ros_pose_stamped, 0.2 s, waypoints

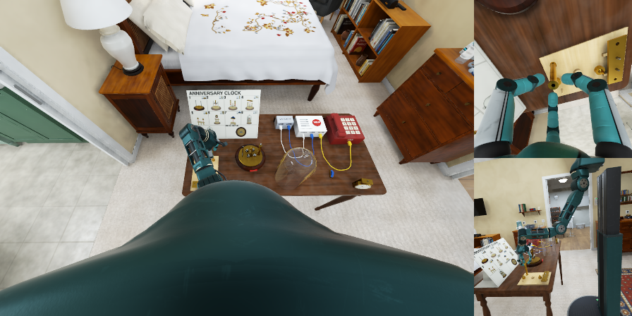R 541 118 114, 0 0 -100, -62 78 0, 34, tips 0 -25 152, 22 13 153, -22 13 152. Base. Head -3 62. Camera 94 -3 877, 46 -2 -89, -5 -100 0
pose: {position: {x: 0.5409, y: 0.1183, z: 0.1137}, orientation: {x: -0.329, y: 0.944, z: 0.002, w: 0.000}}
gripper: {position: 0.0338}
thumb: {thumb_x: 0.0000, thumb_y: -0.0248, thumb_z: 0.1521}
index: {index_x: 0.0220, index_y: 0.0127, index_z: 0.1525}
middle: {middle_x: -0.0220, middle_y: 0.0127, middle_z: 0.1524}
base: {forward: 0.0000, left: 0.0000, turn_left: 0.000}
head: {pan: -0.052, tilt: 1.089}

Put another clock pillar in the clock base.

pose: {position: {x: 0.5411, y: 0.1186, z: 0.0714}, orientation: {x: -0.322, y: 0.947, z: 0.000, w: 0.002}}
gripper: {position: 0.0342}
thumb: {thumb_x: 0.0000, thumb_y: -0.0249, thumb_z: 0.1521}
index: {index_x: 0.0227, index_y: 0.0130, index_z: 0.1524}
middle: {middle_x: -0.0219, middle_y: 0.0127, middle_z: 0.1521}
base: {forward: 0.0000, left: 0.0000, turn_left: -0.001}
